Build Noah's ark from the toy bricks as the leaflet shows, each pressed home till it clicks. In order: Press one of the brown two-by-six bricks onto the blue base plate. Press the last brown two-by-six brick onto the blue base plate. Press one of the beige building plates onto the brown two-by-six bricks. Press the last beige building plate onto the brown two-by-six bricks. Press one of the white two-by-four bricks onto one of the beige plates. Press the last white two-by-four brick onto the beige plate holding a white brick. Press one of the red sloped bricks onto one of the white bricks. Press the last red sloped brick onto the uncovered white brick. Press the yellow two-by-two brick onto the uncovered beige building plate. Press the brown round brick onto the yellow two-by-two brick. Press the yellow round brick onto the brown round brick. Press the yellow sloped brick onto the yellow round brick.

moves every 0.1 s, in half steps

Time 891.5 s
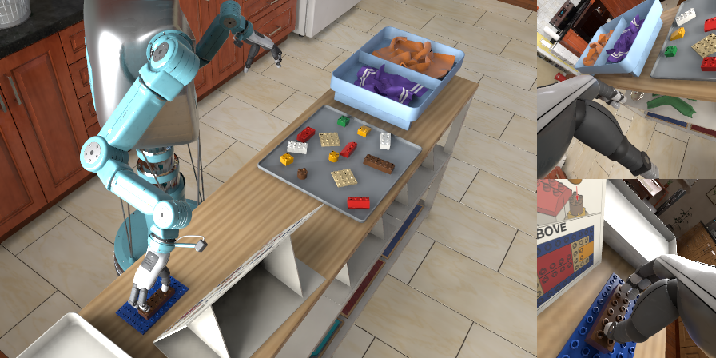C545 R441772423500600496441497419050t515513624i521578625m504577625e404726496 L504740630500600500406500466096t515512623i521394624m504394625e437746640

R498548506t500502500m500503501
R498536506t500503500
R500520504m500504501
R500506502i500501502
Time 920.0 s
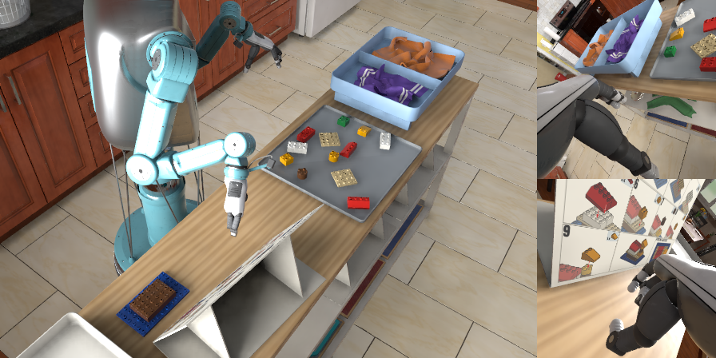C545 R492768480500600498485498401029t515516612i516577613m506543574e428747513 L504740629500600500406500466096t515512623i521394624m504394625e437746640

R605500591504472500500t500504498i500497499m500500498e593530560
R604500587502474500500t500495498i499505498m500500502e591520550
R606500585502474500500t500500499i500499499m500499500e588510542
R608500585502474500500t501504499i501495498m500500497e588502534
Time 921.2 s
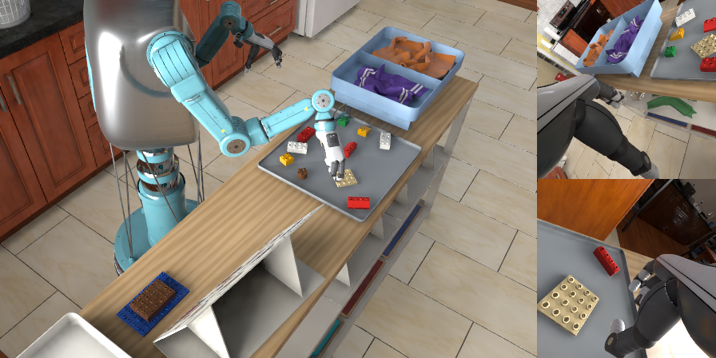C545 R560768532499600500527500404033t516514609i515580610m506543575e486741541 L504740630500600500406500466096t515512623i521394624m504394625e437746640

R558504541
R539504528
R521502515
hold
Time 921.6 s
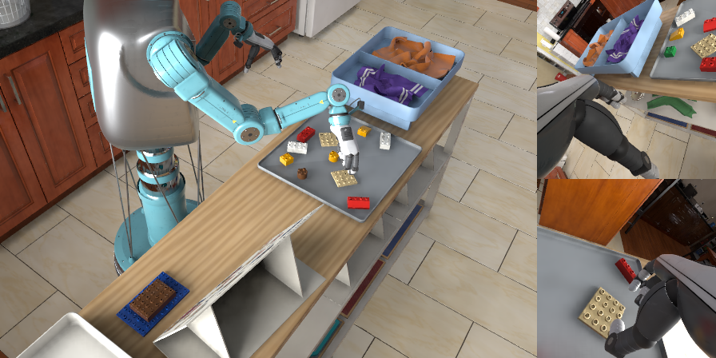C545 R570769539499600500527500404033t516514609i515580610m506543575e493735546 L504740629500600500406500466096t515512623i521394624m504394625e437746640

hold
hold
R500514498
R500530496
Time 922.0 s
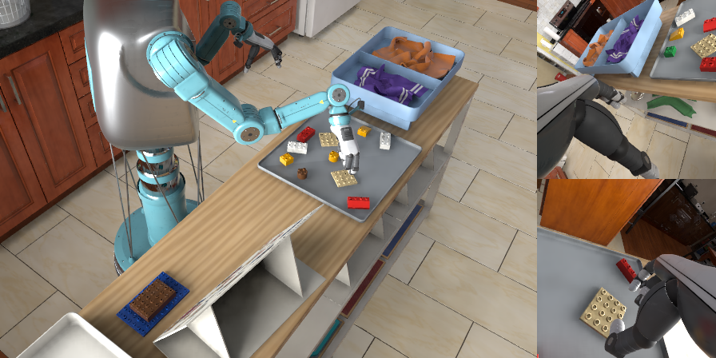C545 R570769539500600501527501404033t516514609i515580610m506543575e493735545 L504740629500600500406500466096t515512623i521394624m504394625e437746640

R500542496
R502544496
R502542498502498500500
R500536498
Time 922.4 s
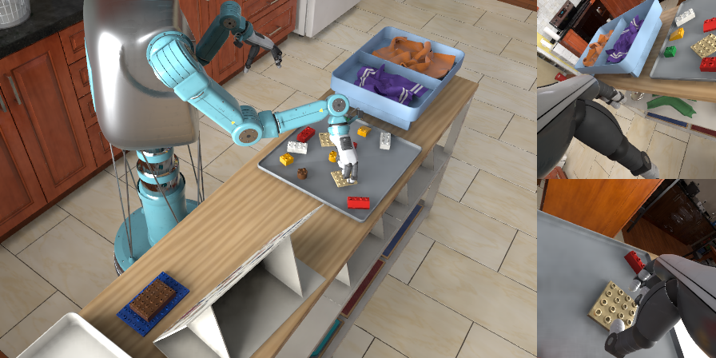C545 R570778538499600501527501404033t516514609i515580610m506543575e492736545 L504740629500600500406500466096t515512623i521394624m504394625e437746640

R500526498500500500500
R500516498
Ri500501501
hold
Rt500500501i500502501
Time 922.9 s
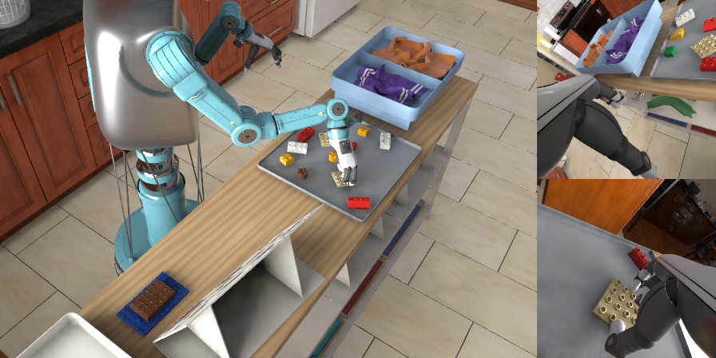C545 R570781538500600501527501404033t515514609i515579609m506543575e492737545 L504740630500600500406500466096t515512623i521394624m504394625e437746640

hold
hold
Rt500501500i501495499
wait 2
Ri500502500
Rt501503500i500499500m500500499
Rt501506499i500497499m500500497
Rt501507499i501495499
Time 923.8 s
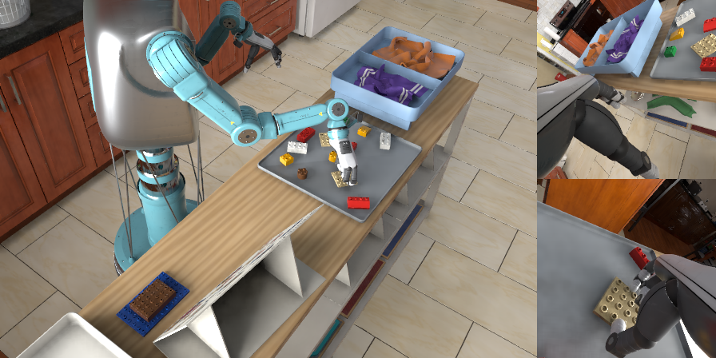C545 R570781538500600501527501404030t515515608i516577608m506543573e492737545 L504740630500600500406500466096t515512623i521394624m504394625e437746640

Rm500500497
R498502498t501507498i501494498m500500497
R498488496m500500497
R494464494
R483444489m500500497
